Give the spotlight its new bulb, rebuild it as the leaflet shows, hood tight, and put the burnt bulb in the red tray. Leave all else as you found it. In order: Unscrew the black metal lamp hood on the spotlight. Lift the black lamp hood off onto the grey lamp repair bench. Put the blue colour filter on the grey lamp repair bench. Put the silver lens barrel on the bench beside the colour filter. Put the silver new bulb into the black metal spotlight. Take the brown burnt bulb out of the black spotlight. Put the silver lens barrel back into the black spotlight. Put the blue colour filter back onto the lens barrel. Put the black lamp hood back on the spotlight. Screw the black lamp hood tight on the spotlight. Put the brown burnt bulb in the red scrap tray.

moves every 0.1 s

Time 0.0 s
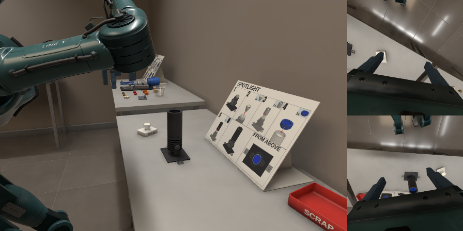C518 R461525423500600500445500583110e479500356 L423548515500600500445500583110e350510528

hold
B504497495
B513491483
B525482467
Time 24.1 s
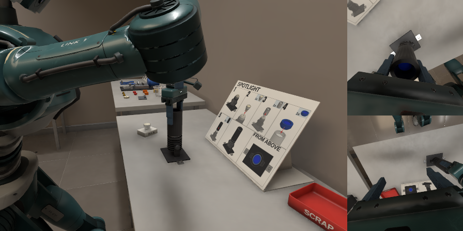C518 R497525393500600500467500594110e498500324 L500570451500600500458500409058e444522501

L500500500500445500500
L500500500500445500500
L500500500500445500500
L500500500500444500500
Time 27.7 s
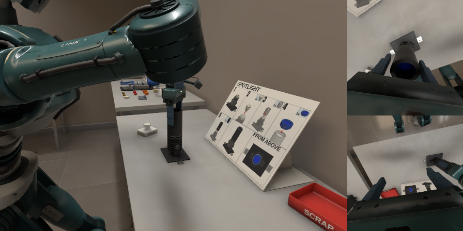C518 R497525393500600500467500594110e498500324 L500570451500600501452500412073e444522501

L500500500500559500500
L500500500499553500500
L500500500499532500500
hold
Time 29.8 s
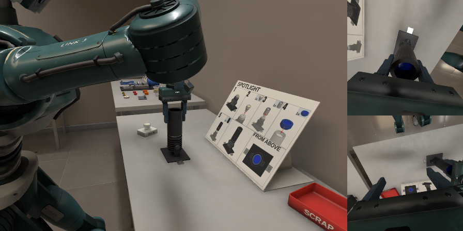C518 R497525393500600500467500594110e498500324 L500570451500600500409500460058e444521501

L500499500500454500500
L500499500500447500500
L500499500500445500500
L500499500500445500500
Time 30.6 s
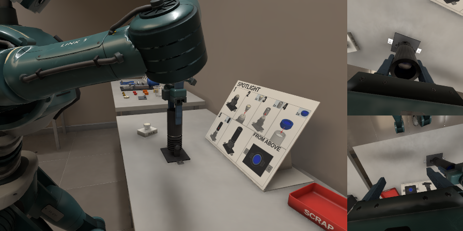C518 R497525393500600500467500594110e498500324 L500570451500600500547500412058e444524501

L500499500500445500500
L500499500500445500500
L500499500500445500500
L500499500500445500500
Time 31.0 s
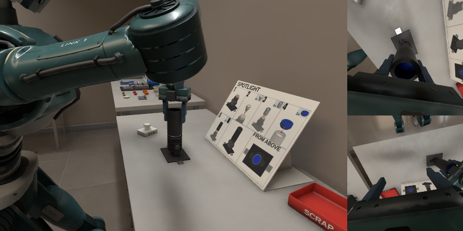C518 R497525393500600500467500594110e498500324 L500570451500600500597500476058e444525500

L500499500500445500500
L500499500499450500500
L500499500499470500500
L500499500500490500500
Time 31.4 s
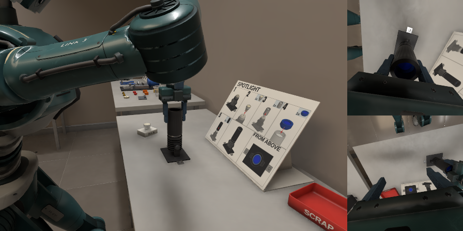C518 R497525393500600500467500594110e498500324 L500569451500600500595500533058e444527500

hold
hold
hold
L500498500
hold
hold
hold
L500497500
hold
L500500500
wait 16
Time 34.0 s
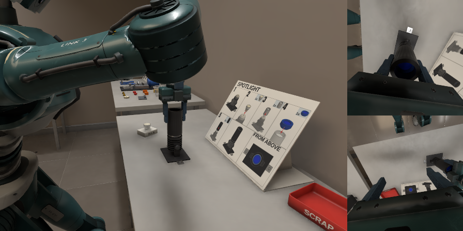C518 R497525393500600500467500594110e498500324 L500569451500600500594500533058e444527500

L500500500500500500515
hold
hold
hold
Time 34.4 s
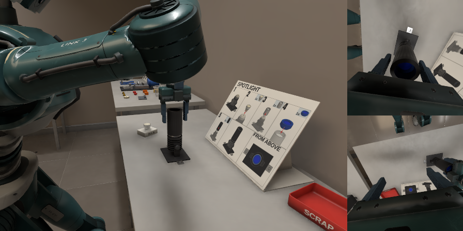C518 R497525393500600500467500594110e498500324 L500569451500600500594500533073e444527500

hold
hold
L500500500500507500500
L500500500500530500500
L500500500500550500500
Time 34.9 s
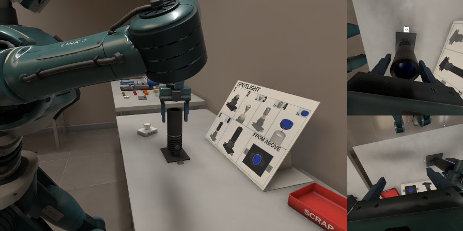C518 R497525393500600500467500594110e498500324 L500569451500600500600500503073e444526500

L500500500500558500500
L500500500500559500500
L500499501500559500500
L500499501500559500500
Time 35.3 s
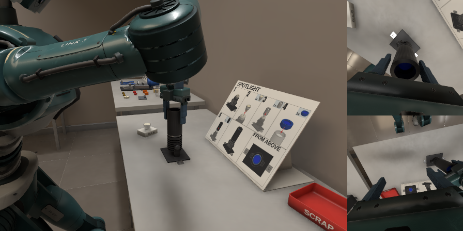C518 R497525393500600500467500594110e498500324 L500569451500600500565500424073e444525500

L500500500500559500500
L500500500500559500500
L500500500500559500500
L500500500500559500500
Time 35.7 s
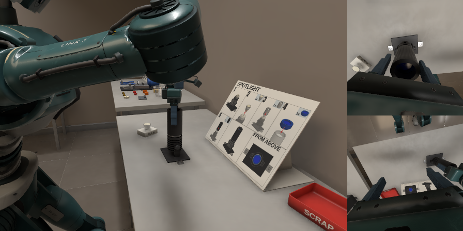C518 R497525393500600500467500594110e498500324 L500569451500600500481500402073e444523501

L500500500500559500500
L500500500500559500500
L500500500500559500500
L500500500500552500500
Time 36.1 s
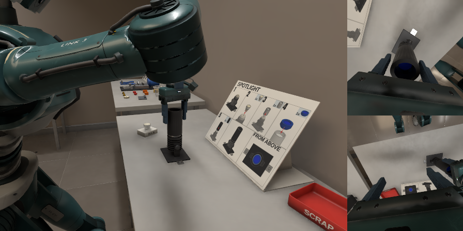C518 R497525393500600500467500594110e498500324 L500569451500600501412500452073e444522501

L500500500500530500500
hold
hold
hold
hold
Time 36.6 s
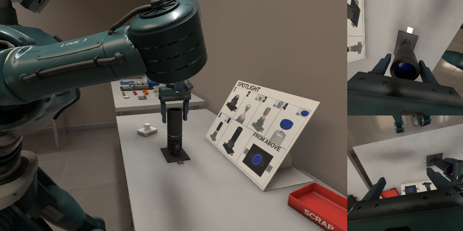C518 R497525393500600500467500594110e498500324 L500569451500600500406500467073e444521501

L500500500500500500493
hold
L500500500500500500493
L500500500500500500493
